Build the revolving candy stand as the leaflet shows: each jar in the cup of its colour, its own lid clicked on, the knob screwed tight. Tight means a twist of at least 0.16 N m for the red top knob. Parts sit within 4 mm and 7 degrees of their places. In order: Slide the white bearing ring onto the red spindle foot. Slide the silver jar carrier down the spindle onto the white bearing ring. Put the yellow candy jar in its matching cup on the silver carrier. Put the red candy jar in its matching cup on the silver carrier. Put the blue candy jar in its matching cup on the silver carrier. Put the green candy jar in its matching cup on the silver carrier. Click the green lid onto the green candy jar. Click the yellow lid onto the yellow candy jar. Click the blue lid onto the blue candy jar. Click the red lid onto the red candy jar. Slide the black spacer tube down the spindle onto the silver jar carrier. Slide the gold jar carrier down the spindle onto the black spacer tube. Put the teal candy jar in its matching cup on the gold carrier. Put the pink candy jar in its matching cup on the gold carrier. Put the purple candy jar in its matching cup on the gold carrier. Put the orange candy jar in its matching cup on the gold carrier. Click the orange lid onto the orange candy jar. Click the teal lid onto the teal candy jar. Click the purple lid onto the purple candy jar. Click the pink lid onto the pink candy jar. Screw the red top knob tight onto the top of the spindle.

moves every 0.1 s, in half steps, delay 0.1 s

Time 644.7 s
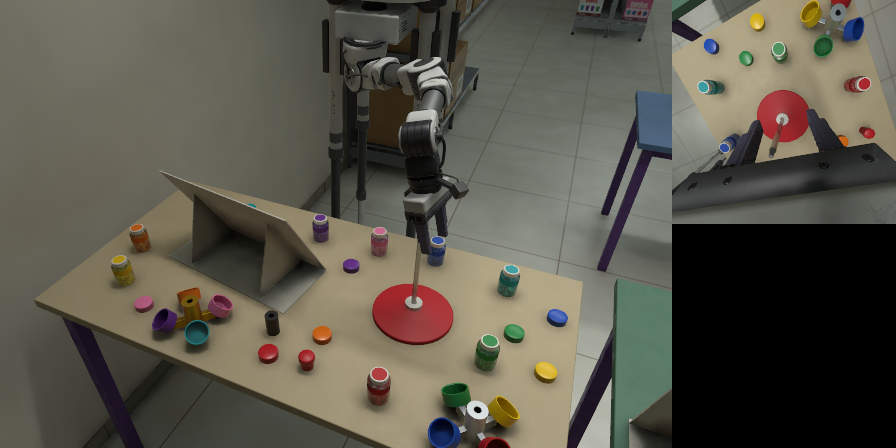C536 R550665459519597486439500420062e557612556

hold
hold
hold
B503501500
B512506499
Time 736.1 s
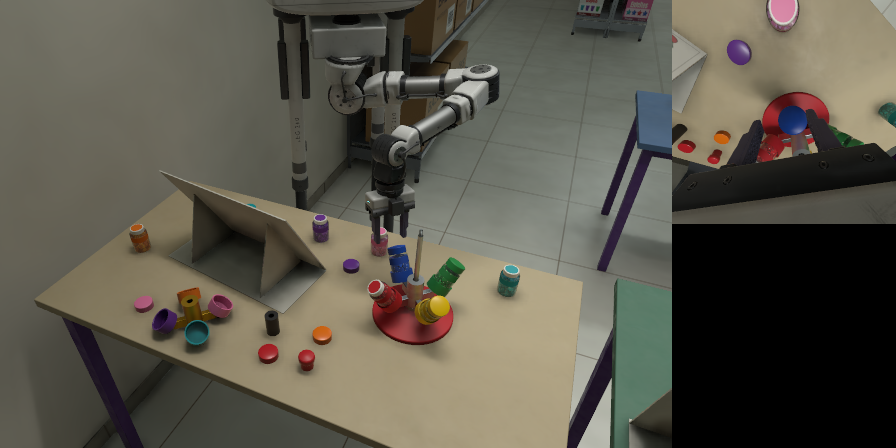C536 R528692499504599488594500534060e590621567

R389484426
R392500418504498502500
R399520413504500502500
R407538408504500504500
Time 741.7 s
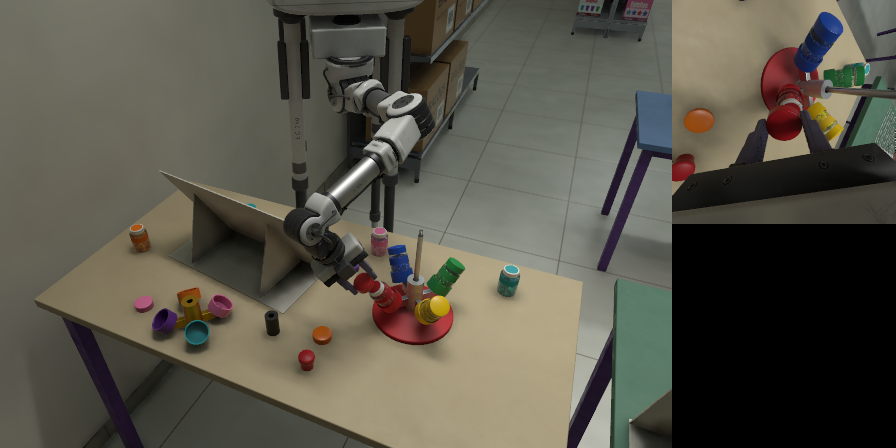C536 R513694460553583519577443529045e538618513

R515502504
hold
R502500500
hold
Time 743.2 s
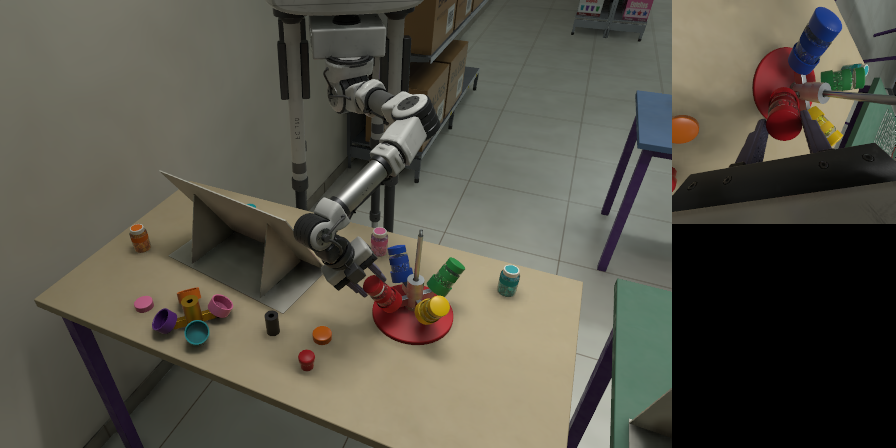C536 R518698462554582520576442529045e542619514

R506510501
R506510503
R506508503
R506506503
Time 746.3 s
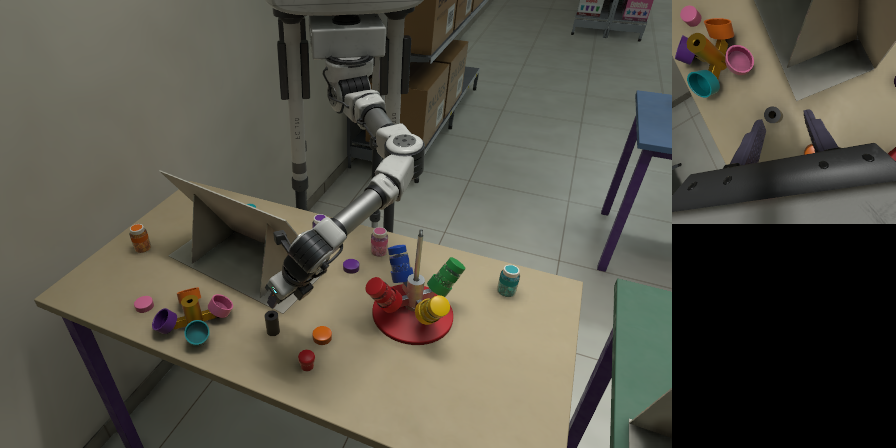C536 R462704459463585537568497574054e535643511

R482522498505492511500
R490516499501496506500
R494510501
hold
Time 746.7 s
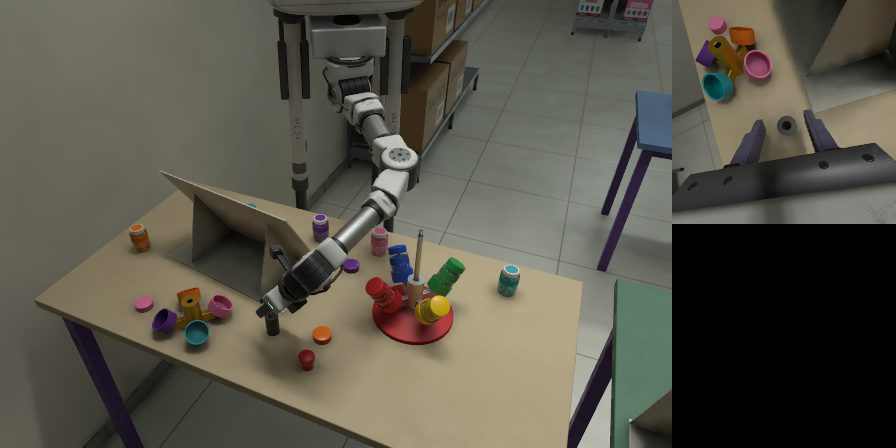C536 R457709458452579538562500579054e534650511

hold
hold
hold
R502514500
R502528500
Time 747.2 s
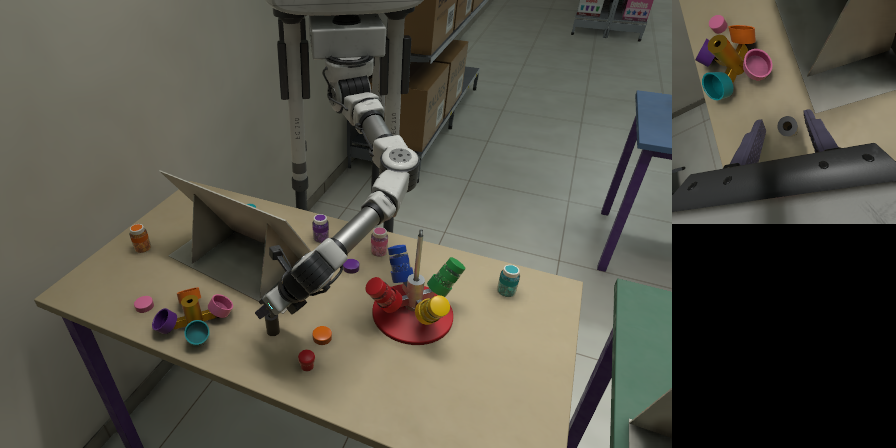C536 R457710458452579538562501579054e534650511

R502544500
R500548500
R500542502
R500528500
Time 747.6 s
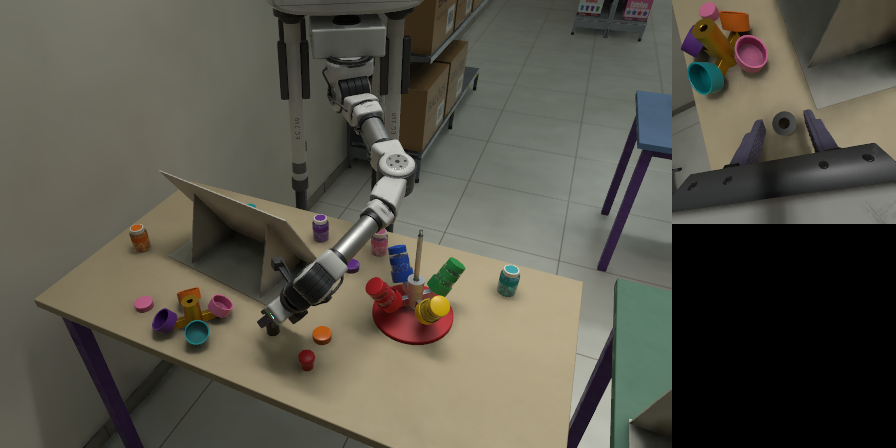C536 R457719458452579538562500579054e532654511

R502516498
R500512500
R500508500
hold
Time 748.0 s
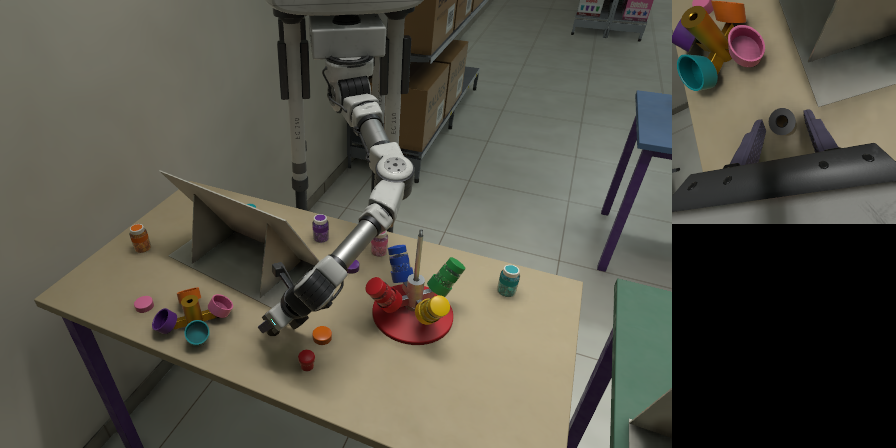C536 R457722458452579538562500579054e531656512

R500500500
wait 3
R500500500500500500460
R500500500500500500460
R500500500500500500460
hold
hold
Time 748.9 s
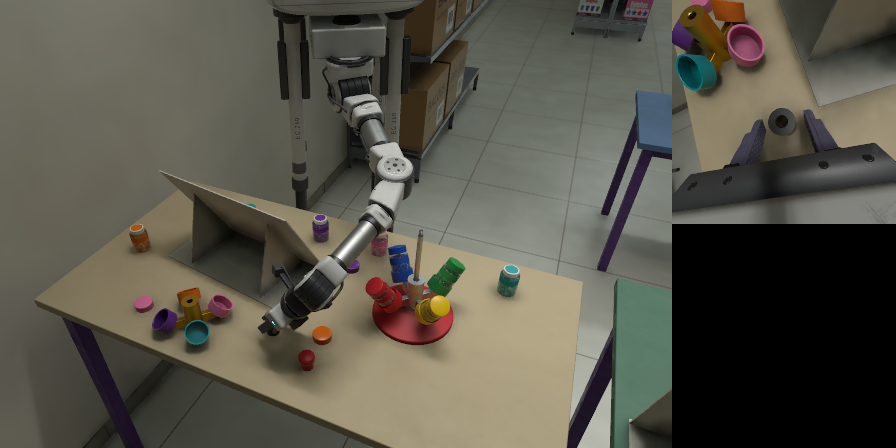C536 R457722458452579538562500579051e531656512

R500500500500500500460
R500500500500500500469
hold
R500490500
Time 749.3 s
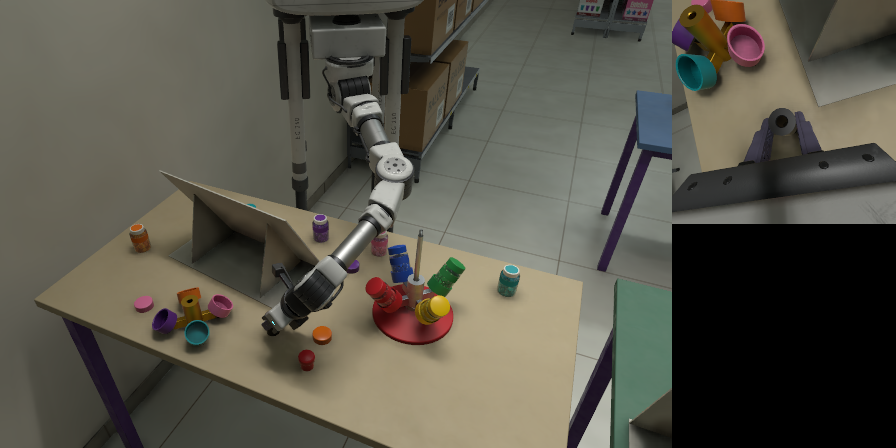C536 R457722458452579538562500579031e531656512

R500472498
R506454499
R518444502500496500500
R541434505500492500500
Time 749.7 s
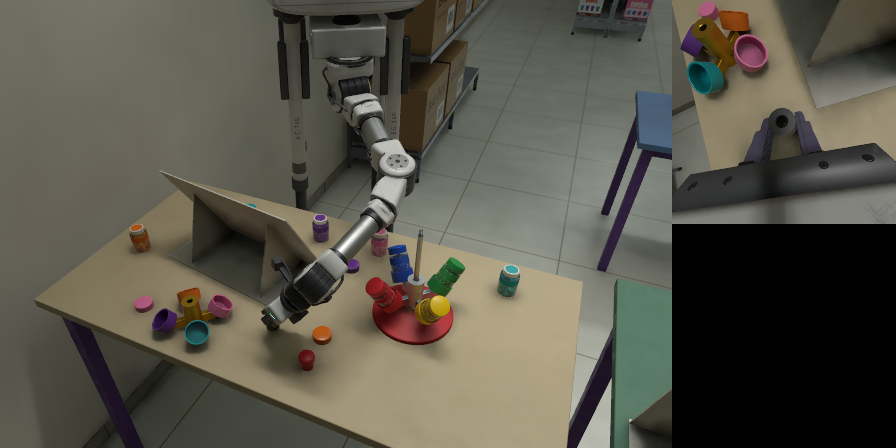C536 R457716458452579537562500579031e532654511

R563420509500488498500
R580412513500486498500
R584412516500486498500
R584414514500484500500
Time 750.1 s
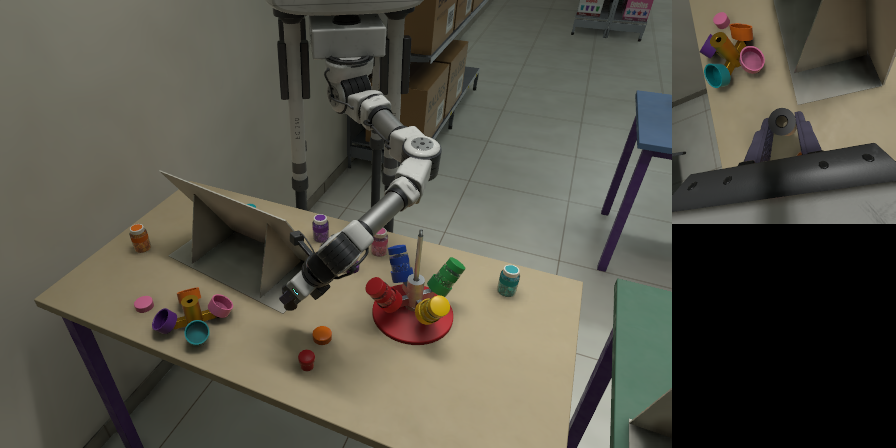C536 R473698461449580531553501585031e551643518

R584412510500482500500
R586410510502482500500
R586408512502482500500
R590412514500482500500e559460556
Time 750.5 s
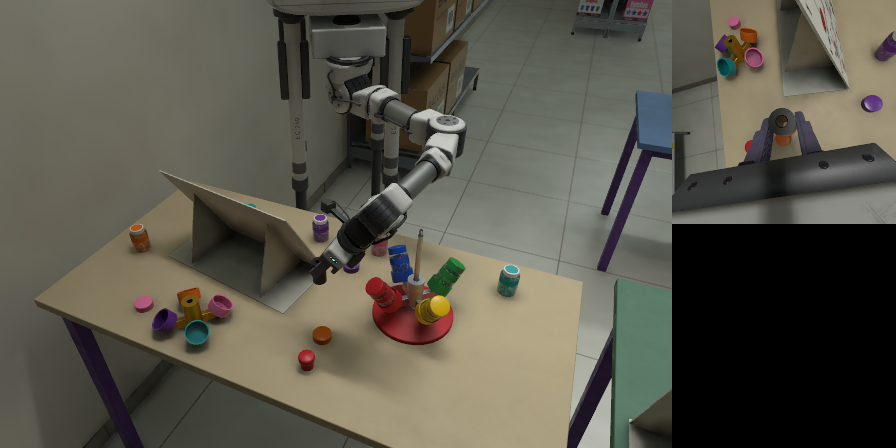C536 R488682462446580526543501590031e562636525

R598420515500482500500e555468556
R602428514500482500500
R605436516500482502500
R605440518500482502500
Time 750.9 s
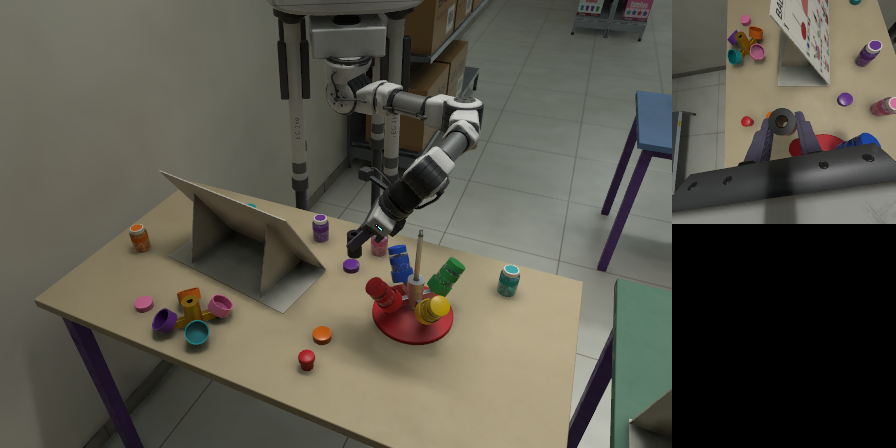C536 R511664465443580517530501596031e576627540

R607446520502484502500
R607450520502484502500
R605458520500486502500
R587470518500488502500
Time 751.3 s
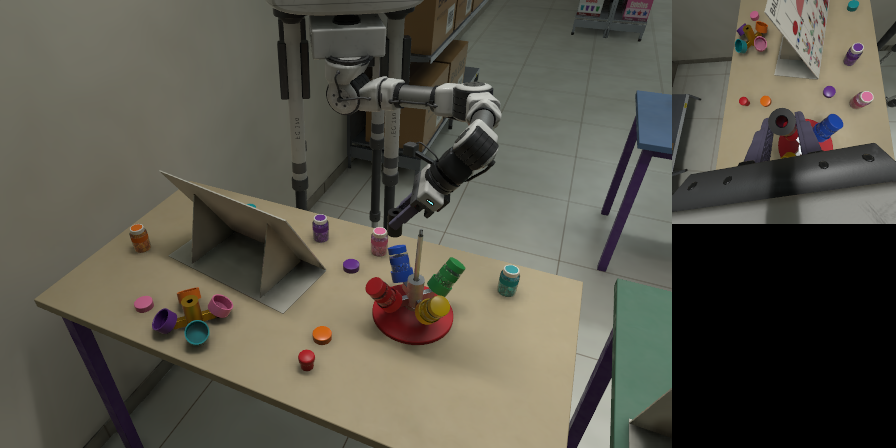C536 R532654469440579510518501598031e583623551

R560486513500492500500
R533498506
R521502504
R512500503
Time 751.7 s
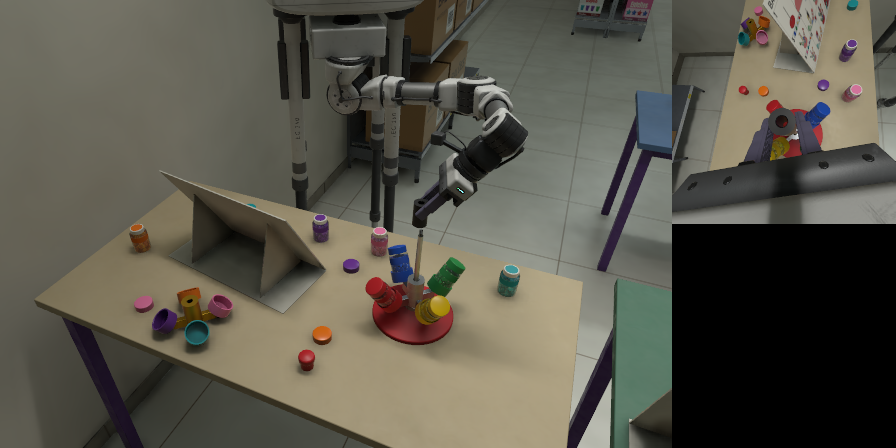C536 R541652471439579508515501599031e585622554

R506500501
hold
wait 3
R500502500
R500506502
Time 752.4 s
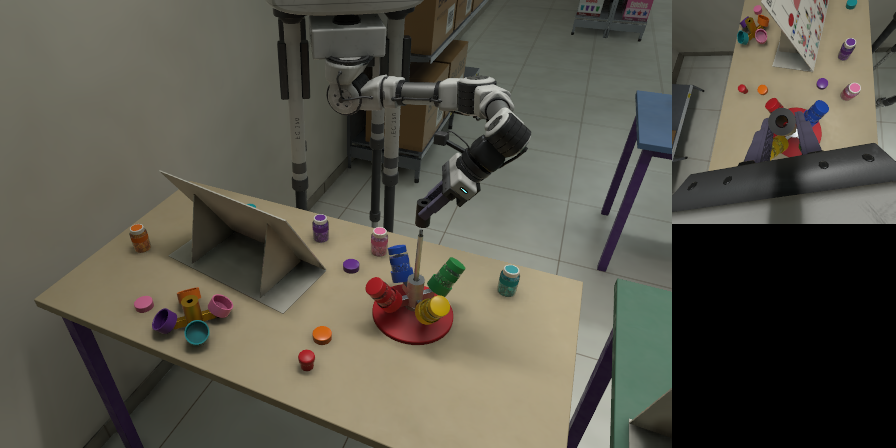C536 R542652471440579508515501599031e585622555

R500512502
R500512502
R500512500
R500510500
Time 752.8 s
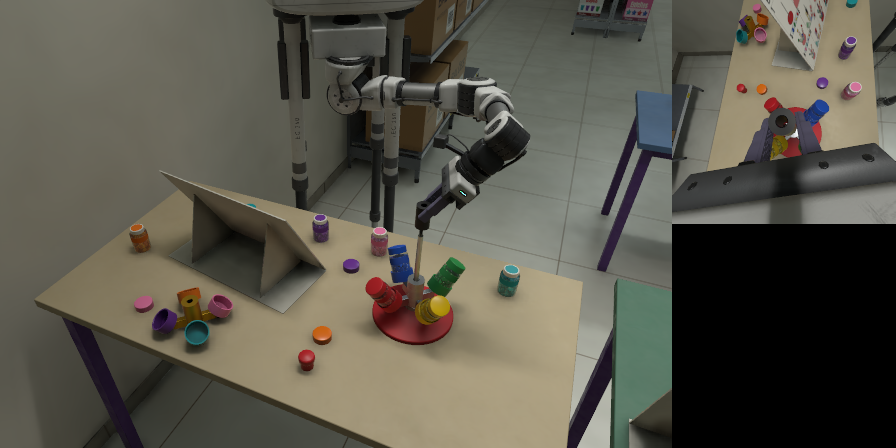C536 R542654471440579508515501599031e586623555

R498510500
R498510500
R500510500
R500510500
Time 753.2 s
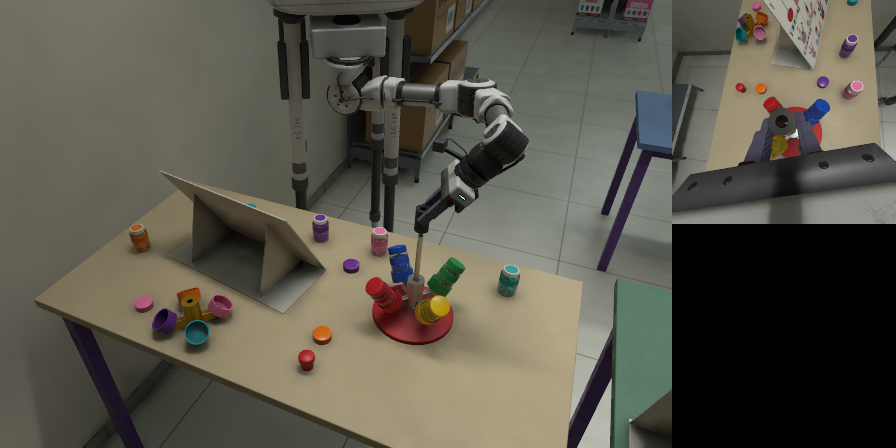C536 R542657471440579508515501599031e586624555

R500510500
R500510500
R500510502
R500510502
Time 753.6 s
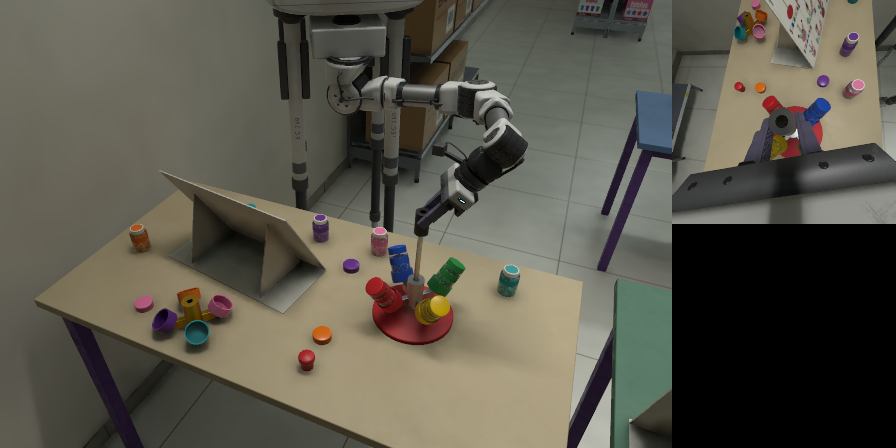C536 R542659472440579508515501599031e586625556

R502512500
R502512498
R502510498
R500508500
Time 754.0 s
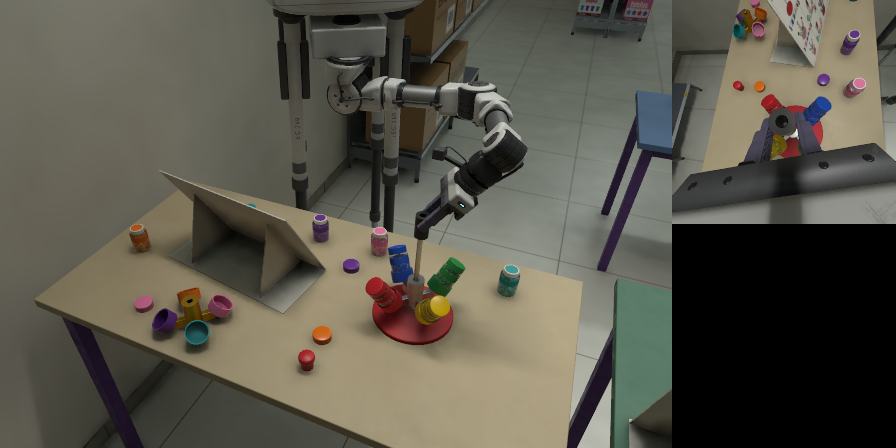C536 R542661471439579508515501599031e586627556

hold
hold
hold
R502510500
R502522500
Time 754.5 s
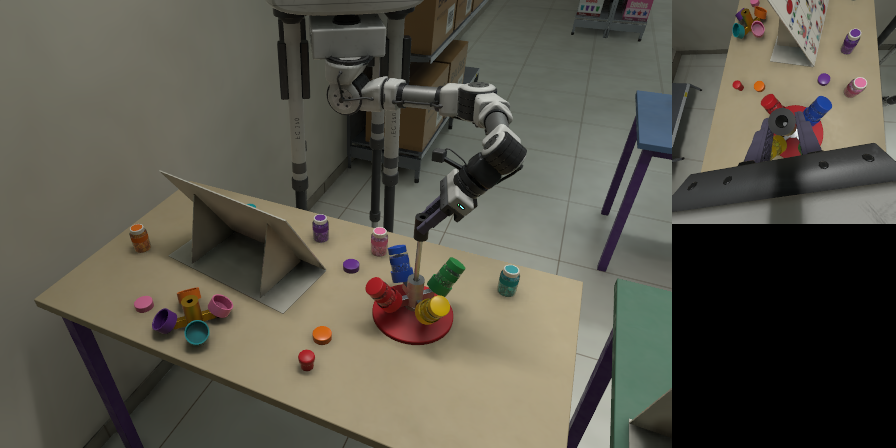C536 R542662471439579508515501599031e586627556

R502536500
R502542500
R502550502
R500556502
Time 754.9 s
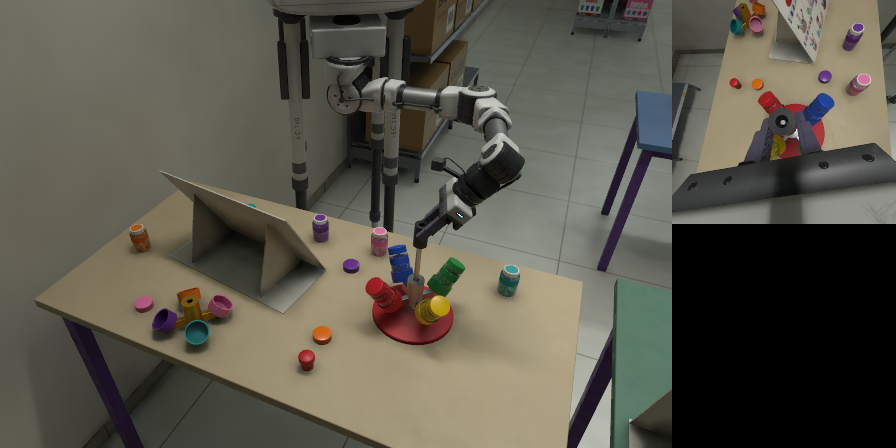C536 R542669471439579508515501599031e587631556

R500560502
R500558502
R500556502
R500554502
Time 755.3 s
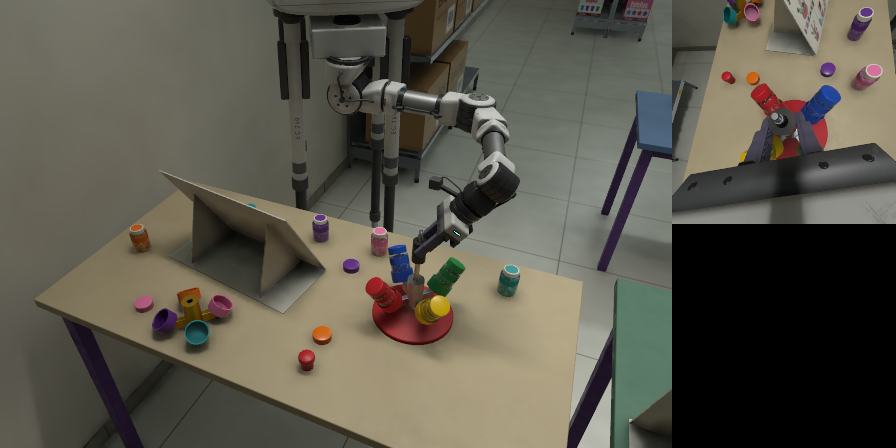C536 R542680472439579508515501599031e587636557

R500550502
R500540502
R500528502
R500522502
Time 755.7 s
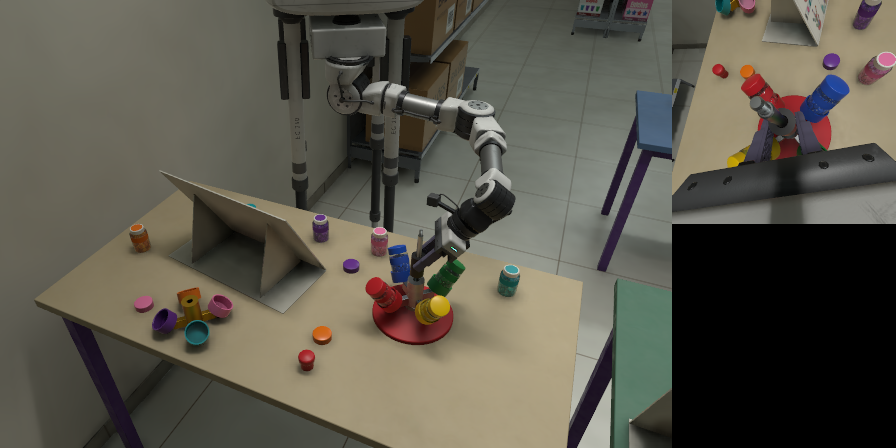C536 R542690472439579508515501599031e587641557

R500516502
R500510502
R500504502
hold
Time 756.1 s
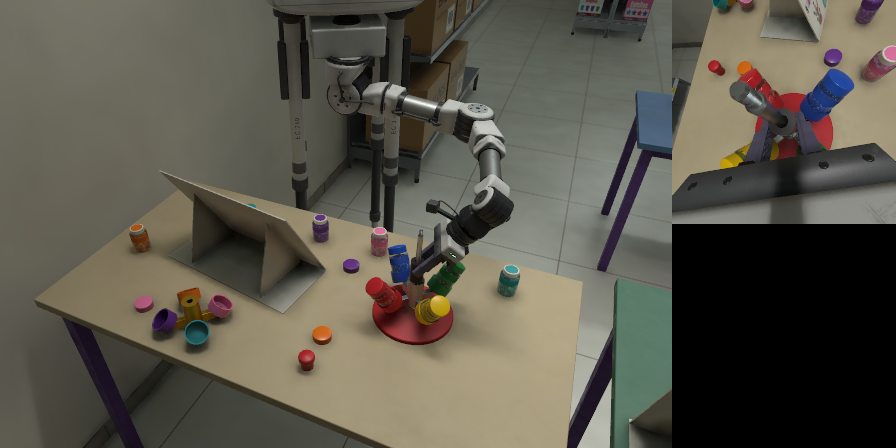C536 R542693472439579508515501599031e587642557

hold
R500500500
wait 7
R500500500500500500515
hold
hold
hold
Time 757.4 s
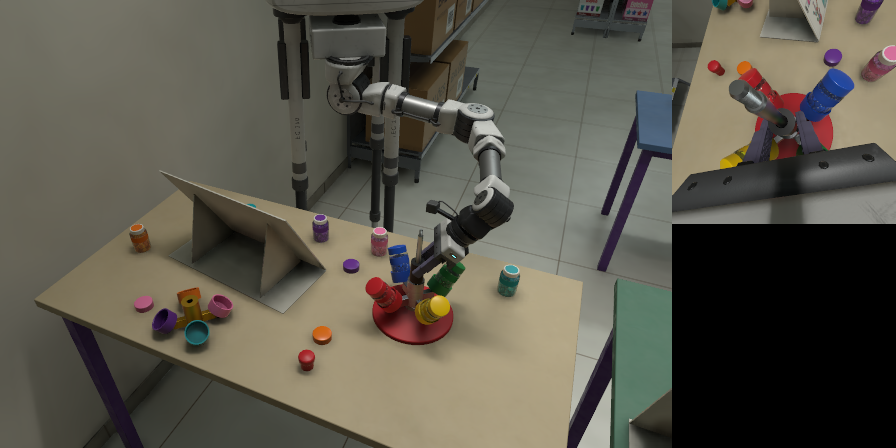C536 R542693472439579508515501599040e587642556

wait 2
R502496500
R512480499
R524460495
R534444496
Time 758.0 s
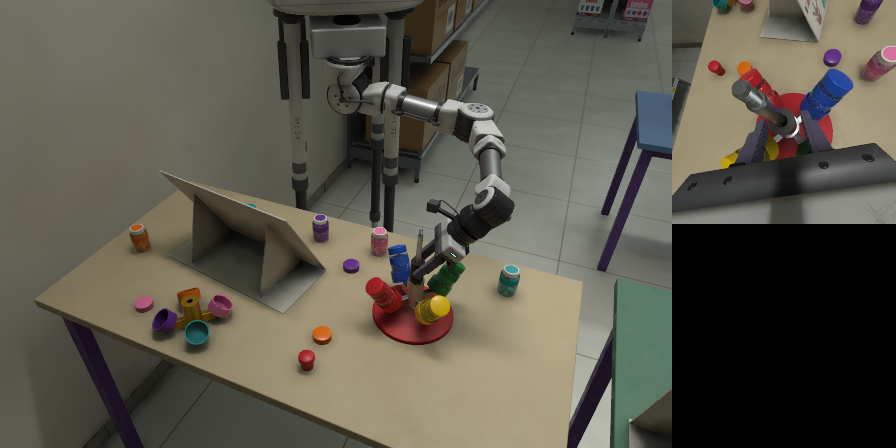C536 R543692471439579508515501599046e587642556

R536434498500500500516
R534420498498504496500
R520410498493508495500
R483408506489512491500
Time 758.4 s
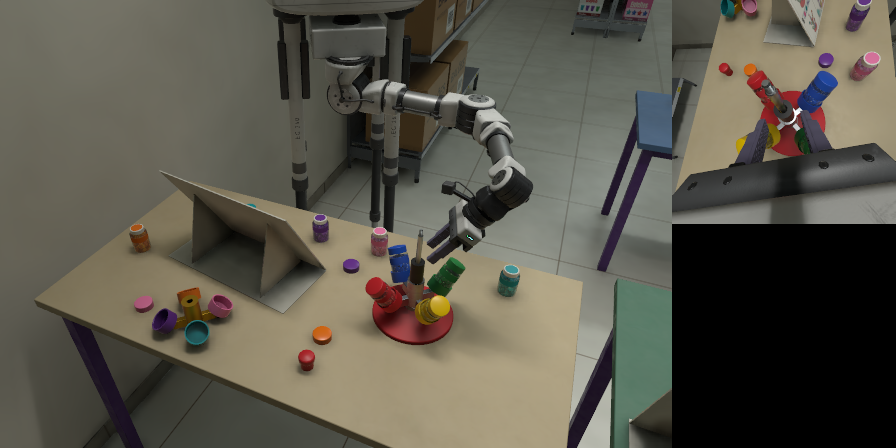C536 R551676471441580508516502599046e587632556

R443418513489516491500
R405436517489518489500
R383454514486518487500
R372470511486520487500
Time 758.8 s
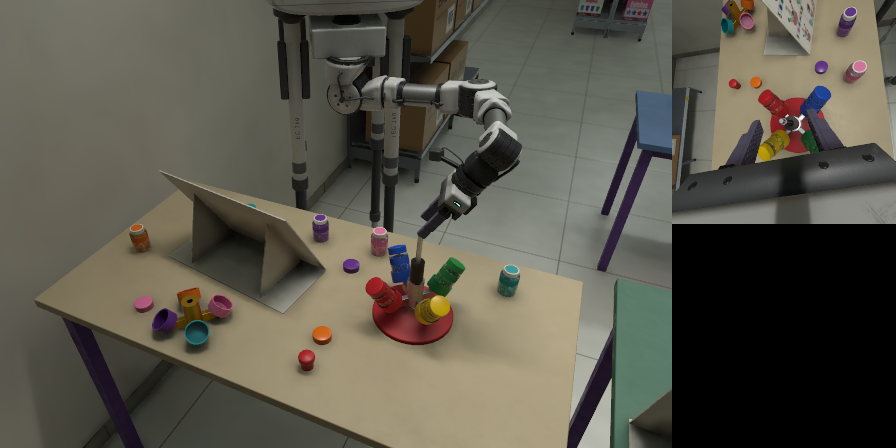C536 R537661473447585507527509596062e586622556

R370482505486522487500
R371496495486522487500
R373510483486524485500e456486433
R376524474486524485500
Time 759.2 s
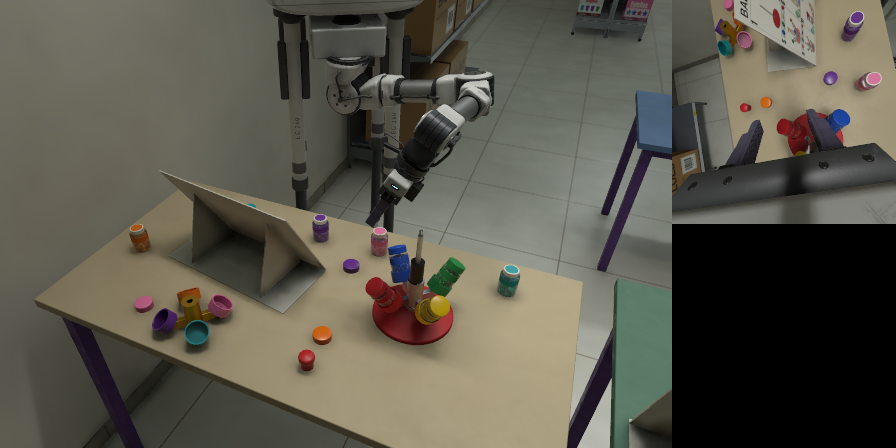C536 R511658474457590506543515589062e579617546

R377534468488524485500
R379540466488524485500
R379542468488524485500
R378542474488524485500
